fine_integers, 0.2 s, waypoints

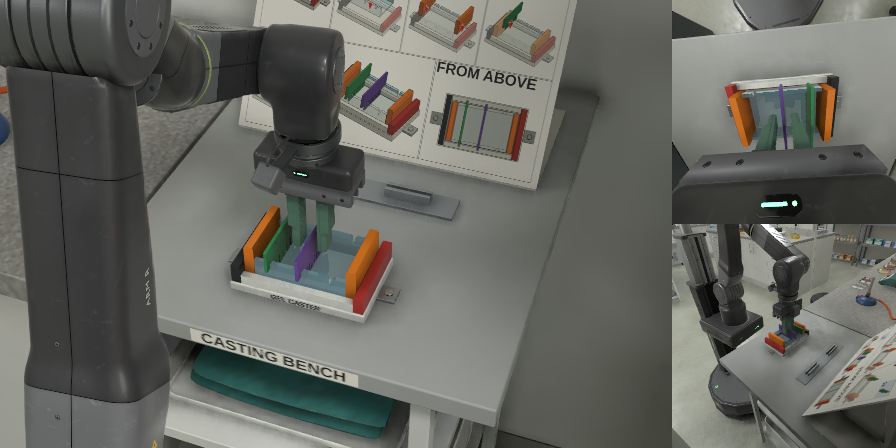R 488 -76 62, 0 0 -100, 14 99 0, 19. Camera -337 -301 815, 74 18 -65, 22 -98 -1
48808,-7606,6177,-2183,-31324,26,1914

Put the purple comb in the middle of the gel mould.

48788,-7595,8124,-2157,-31335,21,1914
